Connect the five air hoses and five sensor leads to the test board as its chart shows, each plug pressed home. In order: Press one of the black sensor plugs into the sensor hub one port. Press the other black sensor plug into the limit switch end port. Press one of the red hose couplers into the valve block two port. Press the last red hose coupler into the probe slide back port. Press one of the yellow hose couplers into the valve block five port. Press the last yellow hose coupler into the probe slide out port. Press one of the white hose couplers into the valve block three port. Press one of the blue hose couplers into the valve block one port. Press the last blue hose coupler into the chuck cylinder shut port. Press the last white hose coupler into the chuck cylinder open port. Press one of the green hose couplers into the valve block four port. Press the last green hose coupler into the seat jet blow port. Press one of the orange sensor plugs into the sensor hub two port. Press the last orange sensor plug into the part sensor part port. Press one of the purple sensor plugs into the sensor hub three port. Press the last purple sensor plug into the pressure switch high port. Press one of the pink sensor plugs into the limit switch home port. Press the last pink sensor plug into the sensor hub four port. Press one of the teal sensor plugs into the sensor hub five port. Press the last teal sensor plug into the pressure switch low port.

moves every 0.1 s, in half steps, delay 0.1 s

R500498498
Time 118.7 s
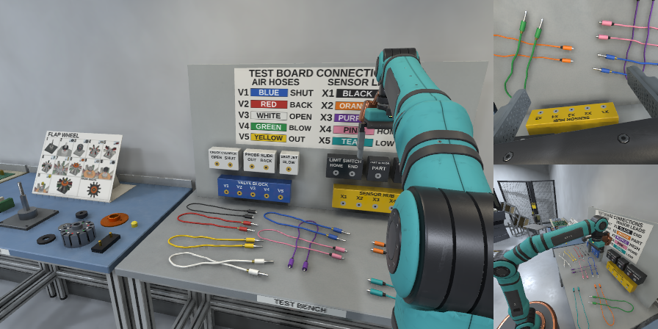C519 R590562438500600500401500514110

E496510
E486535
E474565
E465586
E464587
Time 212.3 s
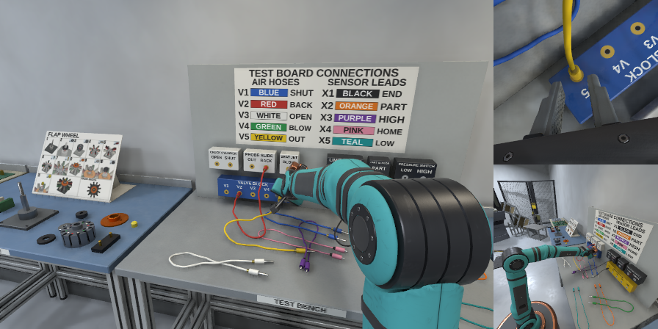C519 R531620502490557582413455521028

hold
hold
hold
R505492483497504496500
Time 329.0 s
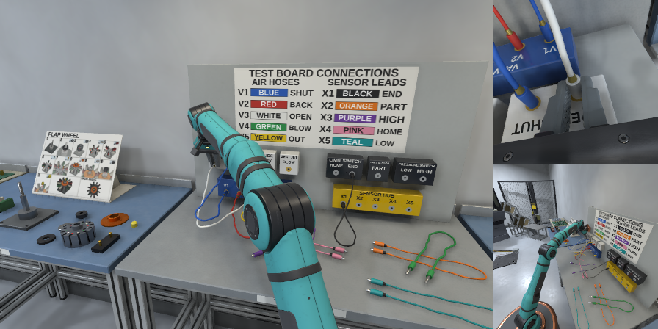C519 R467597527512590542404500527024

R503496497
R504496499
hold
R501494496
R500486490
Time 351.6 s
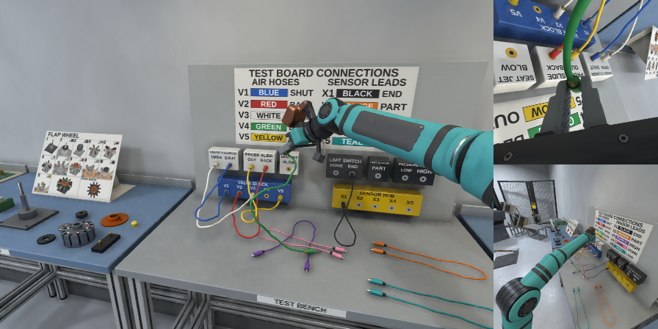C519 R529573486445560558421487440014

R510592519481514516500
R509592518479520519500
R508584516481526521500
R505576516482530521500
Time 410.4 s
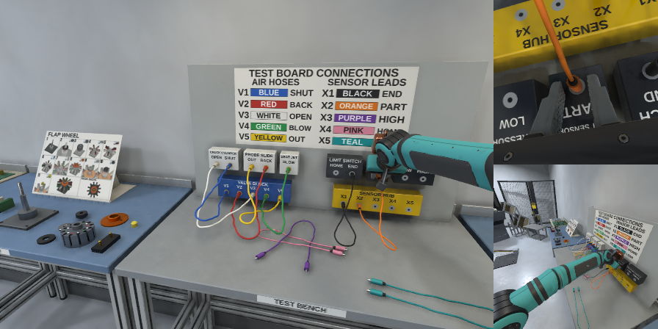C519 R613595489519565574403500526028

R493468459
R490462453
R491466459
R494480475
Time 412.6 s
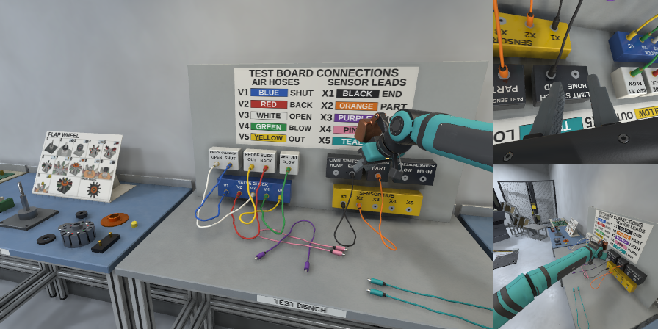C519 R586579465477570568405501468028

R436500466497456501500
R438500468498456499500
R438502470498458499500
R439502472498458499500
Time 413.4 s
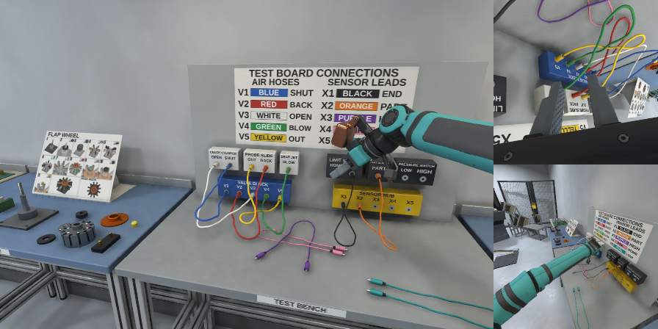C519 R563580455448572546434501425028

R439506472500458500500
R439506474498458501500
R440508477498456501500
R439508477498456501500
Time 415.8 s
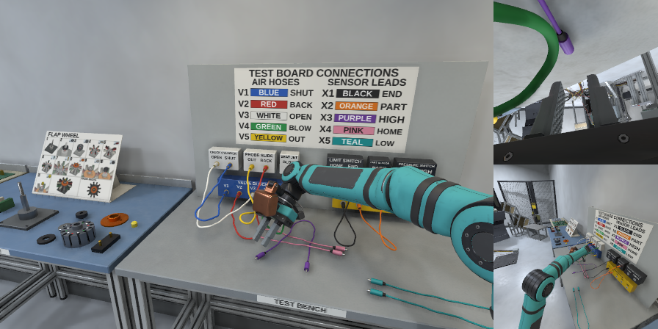C519 R507629438446570453566500424027

R501510499500498500500
hold
hold
hold
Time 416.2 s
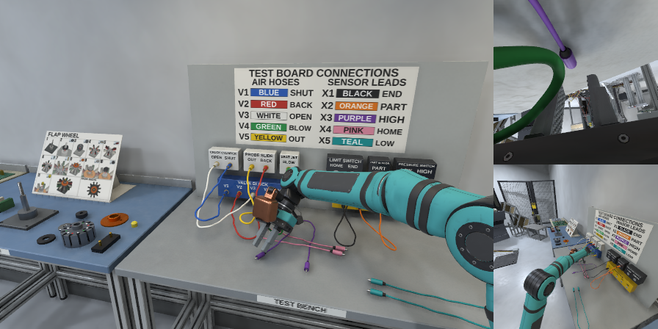C519 R507632438447570452567500425027

R501496499
hold
R503494500
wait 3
R503500500499498501500
R506506503
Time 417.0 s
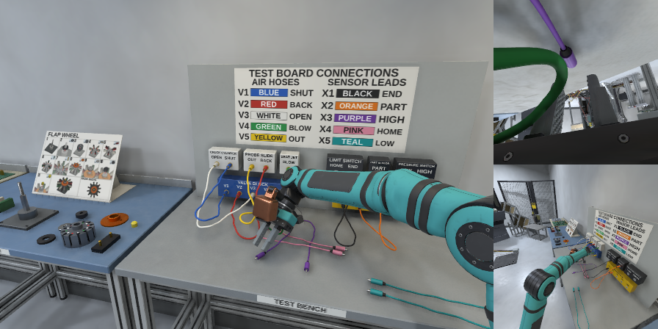C519 R507631438447570452567500425027

R510516507497498503500
R510522507499498504500
R507524504
R503522500
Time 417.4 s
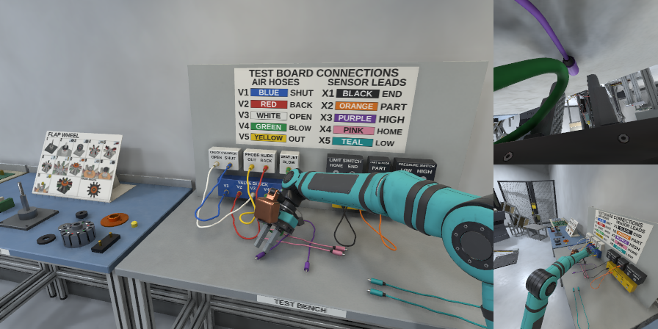C519 R508634440446568451567500426027

R500518497
R501514496
R501508496
hold
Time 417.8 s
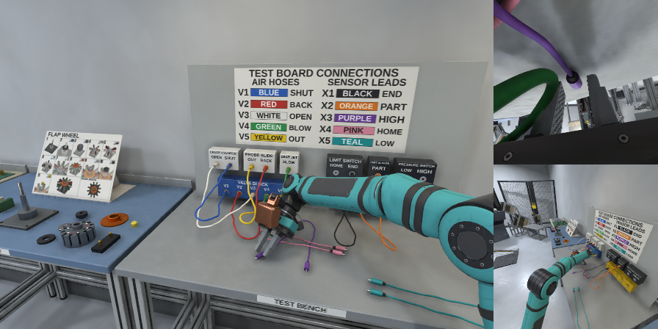C519 R508639440446568451568500426027

hold
R501496499500498500473
hold
hold
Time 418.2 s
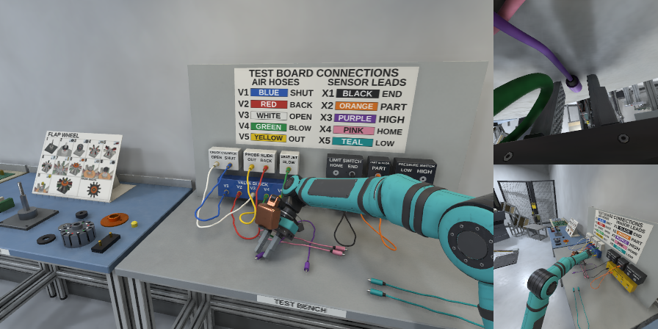C519 R508639440446568450568500427013

hold
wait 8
R509484492501500499500
R520470486503502497500
R540456481504504496500
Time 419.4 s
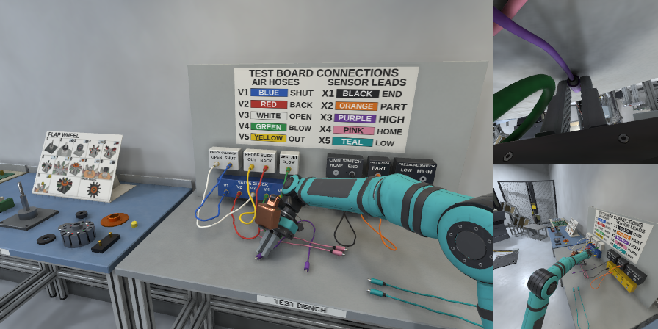C519 R508639440446568450568500427013

R560446481503506497500
R574436483501508499500
R576426488500512500500
R568414495499518499500
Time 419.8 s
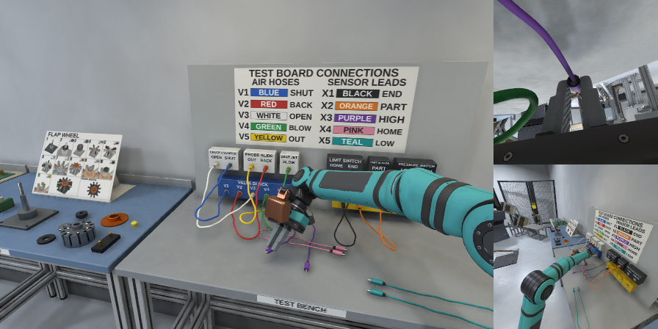C519 R517630437446570453566500425013

R561404507499524499500
R554398520501528498500
R548398530500530500500
R539396535502530501500
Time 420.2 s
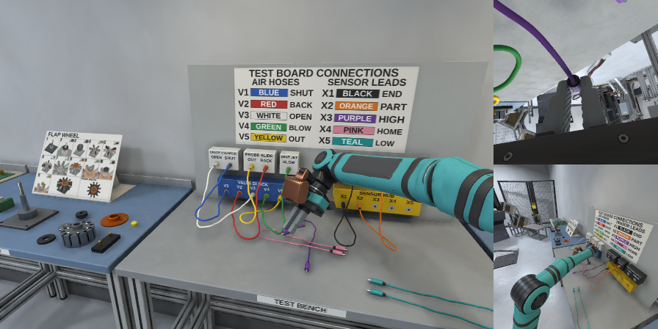C519 R529614438441570460555499417013

R528394537501530503500
R519392539500530504500
R514392541499530506500
R509394546499530506500
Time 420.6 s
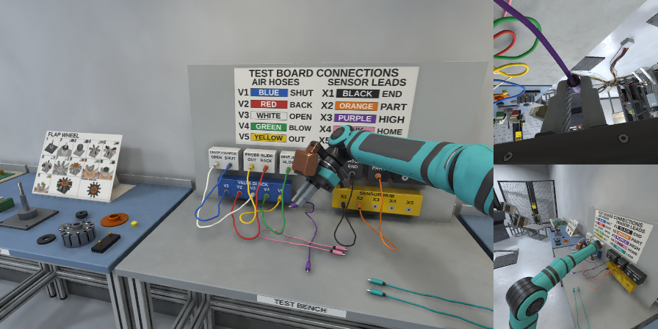C519 R535593445433569474536500407013

R508394549500530506500
R507392551499530508500
R509394553499530510500
R509404552499526510500
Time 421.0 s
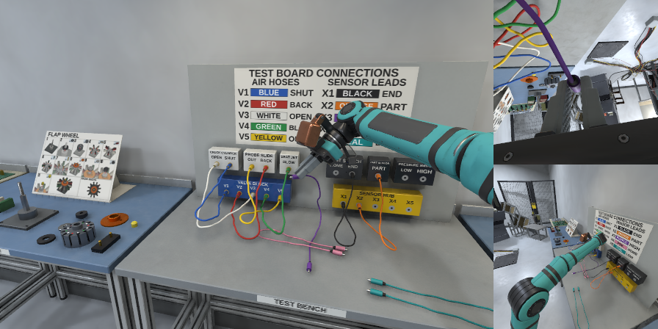C519 R536577453427567484521500402013

R508420547500522508500
R506438538501518506500
R504454527501514506500
R503472512
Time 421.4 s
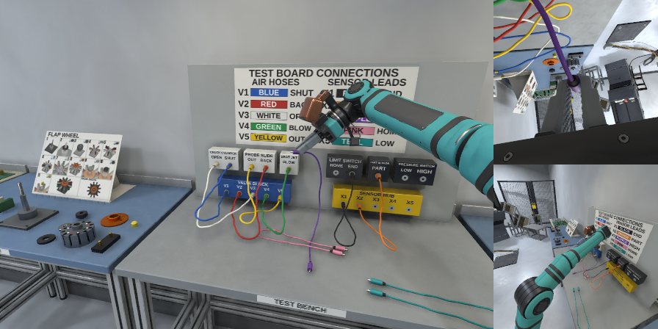C519 R537562462423563495507500400013

R502486504
hold
hold
hold
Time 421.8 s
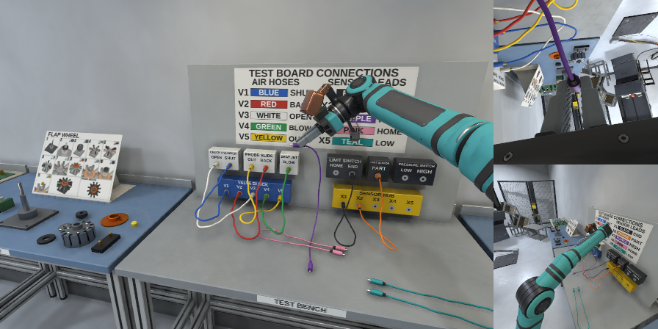C519 R537559464421562498503500400013

hold
hold
R502498496
hold
R502498496
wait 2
R504490504500502500500
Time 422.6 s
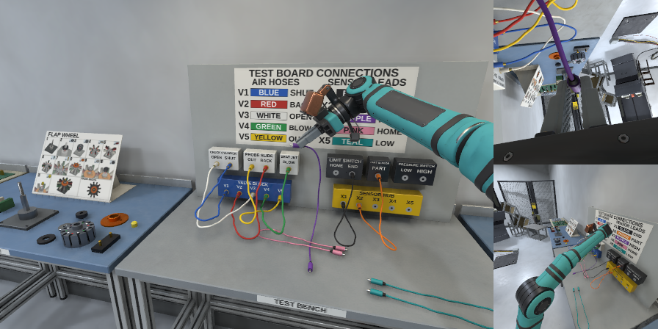C519 R537559464421562498503500400013

R505484514500506502500
R508474529500508504500
R512468537500512506500
R512458543502514506500
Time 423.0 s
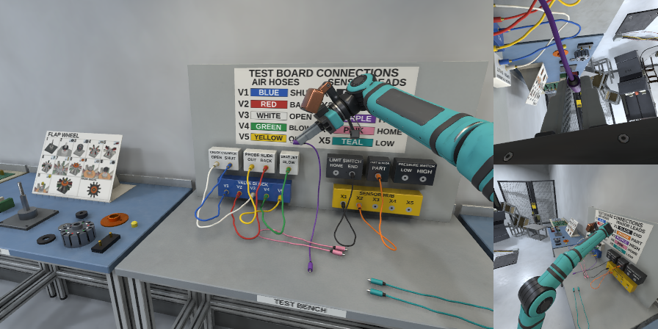C519 R538557468421561500500500400013

R510452544502518508500
R509446544502520508500
R511444544502520508500
R512438542502520508500
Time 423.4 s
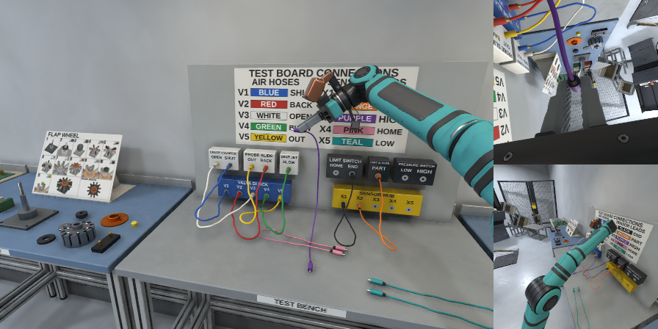C519 R539549476419558509489500401013

R511438541503520510500
R510436539503522510500
R509432535503522510500
R507432529504524510500
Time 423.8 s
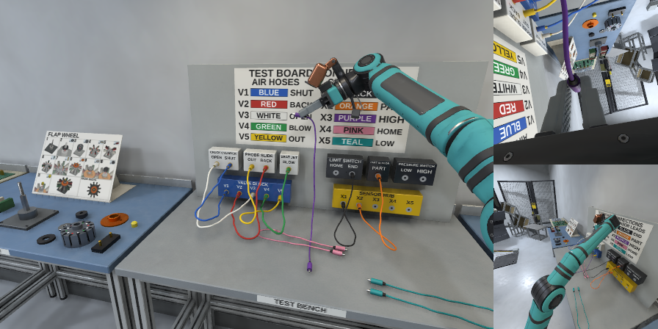C519 R541537485418553521475500403013

R508434527504524511500
R506434523505524511500
R507430519505524509500
R507428515505524509500
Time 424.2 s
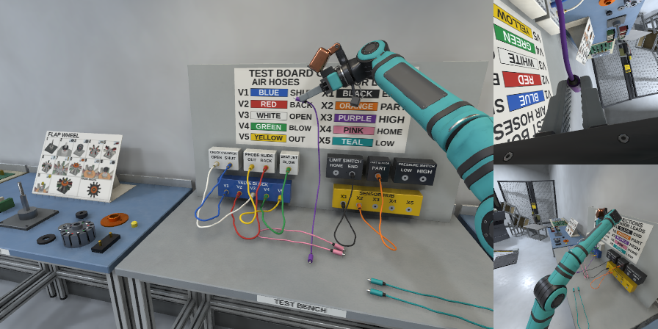C519 R542527489419548533463500407013

R508426510505524509500
R509424505503524507500
R508424499502524505500
R506426495503526505500
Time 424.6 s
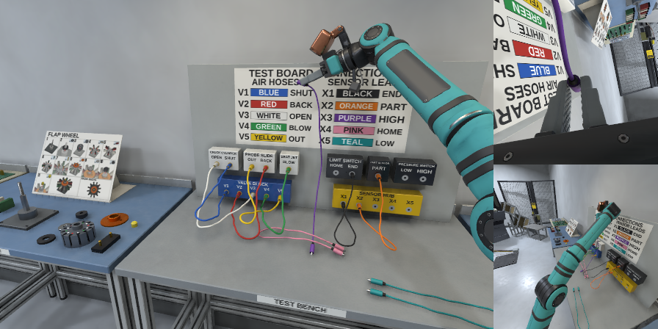C519 R543514491422544545450500414013

R505432488504526503500
R503438482504522502500
R502448482503518501500
R503460483501514502500
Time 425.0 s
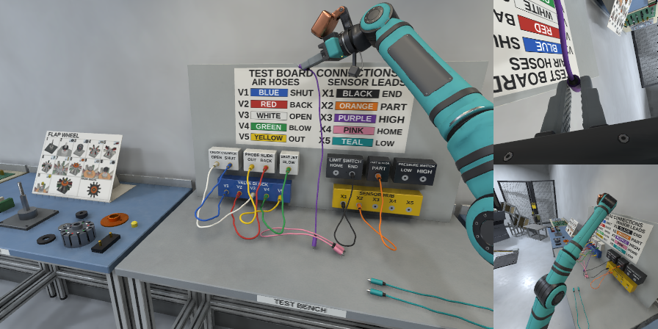C519 R543502489430541558437500423013

R502470486501510502500
R503482490501506502500
hold
hold
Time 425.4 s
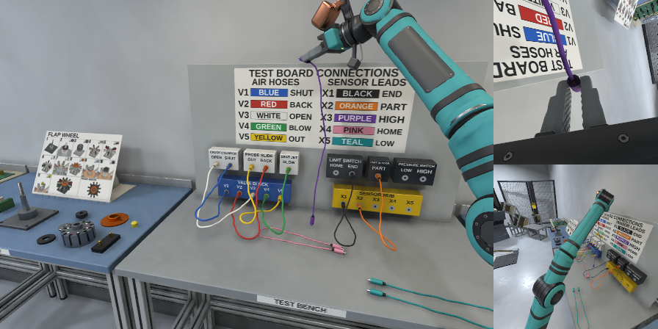C519 R543498488432541561433500426013

R502498496
hold
hold
hold
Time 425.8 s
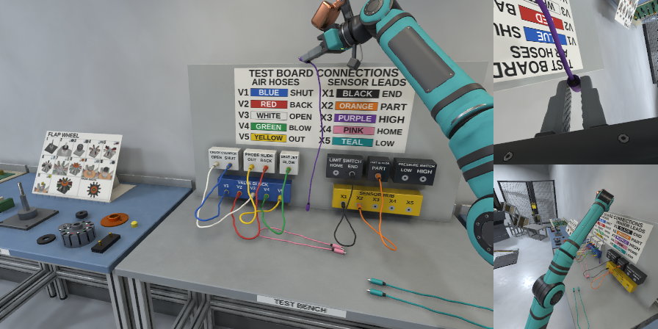C519 R543498488432541561433500426013

hold
hold
hold
hold
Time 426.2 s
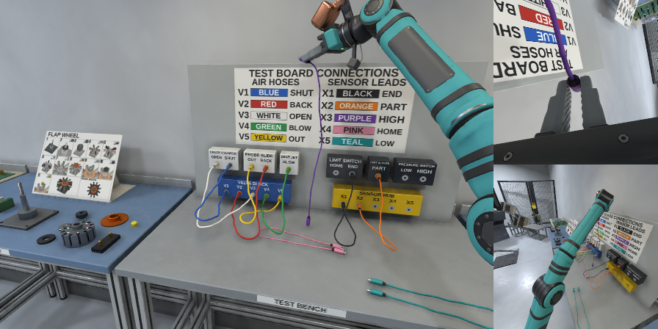C519 R543498488432541561433500426013

hold
hold
hold
hold
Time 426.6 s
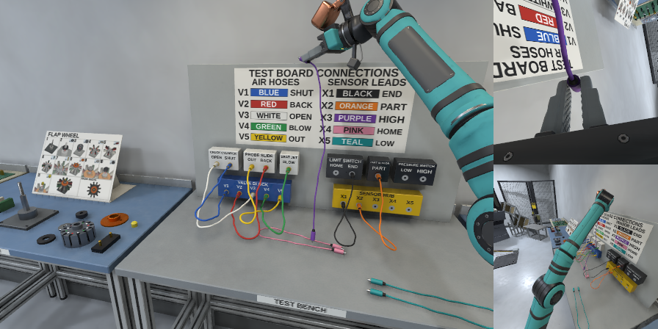C519 R543498488432541561433500426013

hold
hold
hold
hold
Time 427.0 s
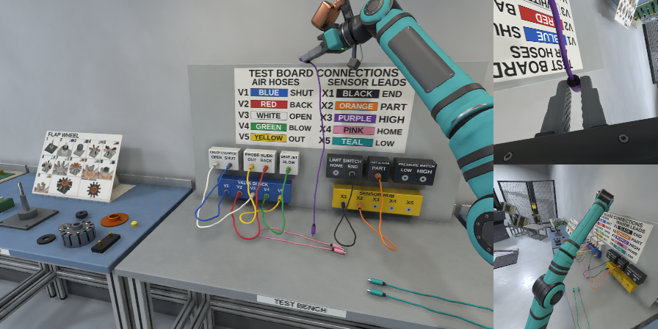C519 R543498488432541561433500426013

hold
hold
hold
hold
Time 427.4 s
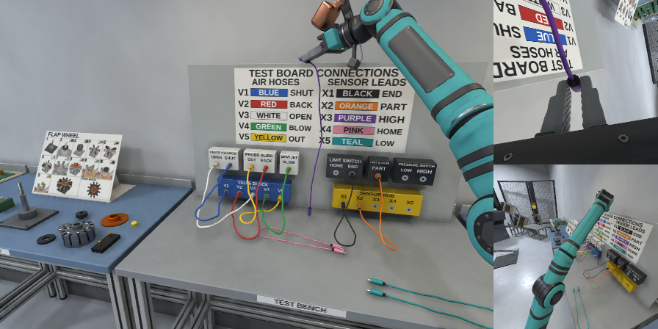C519 R543498488432541561433500426013

hold
hold
hold
hold
